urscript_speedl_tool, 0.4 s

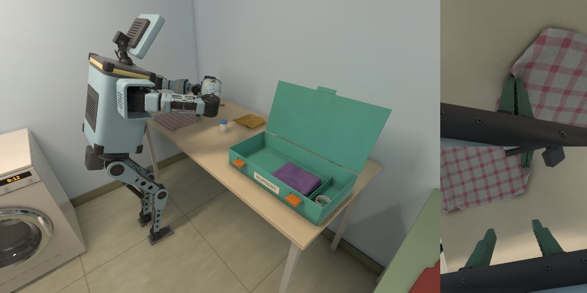R -129 585 1418, -26 91 33, 79 0 61, 60. L -195 733 1605, -4 100 -3, -79 -5 -61, 2. Base. Camera 1547, -1 55 84, 100 2 0

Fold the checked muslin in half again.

speedl(in_tool([0.000, 0.000, 0.000, 0.00, 0.00, 0.00]), a=5) # right
rq_move(117) # right
speedl(in_tool([0.000, 0.022, -0.058, 0.05, -0.01, 0.00]), a=5) # left
rq_move(255) # left
set_base([0.000, 0.000, 0.000])
